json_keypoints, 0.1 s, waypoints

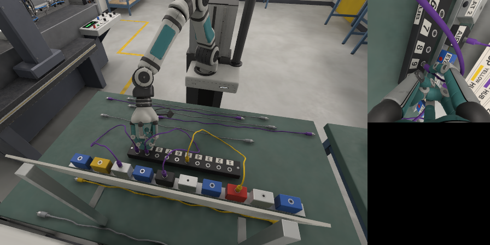R 718 -137 67, 63 17 -76, 71 -53 47, 23, tips 0 23 110, 11 -1 144, -16 -18 81, -2 12 144, -23 -8 146. Base. Camera 1047 88 619, -65 -15 -75, -22 97 0
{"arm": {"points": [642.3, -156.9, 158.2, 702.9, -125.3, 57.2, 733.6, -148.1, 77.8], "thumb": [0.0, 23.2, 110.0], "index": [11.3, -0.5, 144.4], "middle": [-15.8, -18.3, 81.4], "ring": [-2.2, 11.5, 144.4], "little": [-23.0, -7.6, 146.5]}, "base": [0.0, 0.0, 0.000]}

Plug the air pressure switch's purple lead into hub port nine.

{"arm": {"points": [639.1, -156.0, 146.1, 704.6, -128.1, 48.3, 724.9, -143.3, 61.9], "thumb": [0.0, 27.8, 100.2], "index": [3.0, 2.0, 139.8], "middle": [-12.6, -16.7, 93.2], "ring": [1.1, 2.3, 139.3]}}
